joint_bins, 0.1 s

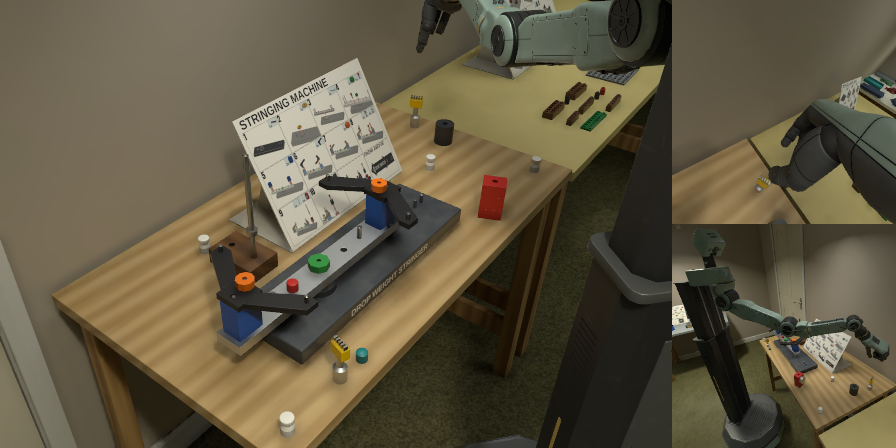R joints -1 60 41 -1 -62 26, 936 39 250, 9 24 -97, 94 -34 0, 23, tips 20 26 149, 20 86 150, 8 52 89, -14 48 79. Torso joints 647. Base. Camera -672 580 895, 79 -16 -59, -19 -98 1

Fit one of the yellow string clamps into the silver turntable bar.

128 128 128 128 128 128 53 128 128 128 128 128 128 128 128 128 128 128 128 120 128 128 128
